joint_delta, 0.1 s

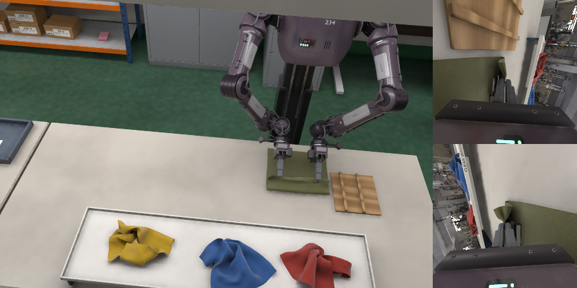R joints 56 15 -147 89 68 -73 -10, 431 -79 848, 87 1 -50, -50 -1 -87, 3. L joints 55 14 -148 88 70 -75 -11, 430 79 847, 87 1 -50, 50 1 87, 2. Torso joints 865. Base. Camera 1524 -283 2130, -69 -4 -72, -9 100 3

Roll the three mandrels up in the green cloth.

R481496500489535502469503 L481495500488534502470498 T501 B500500500
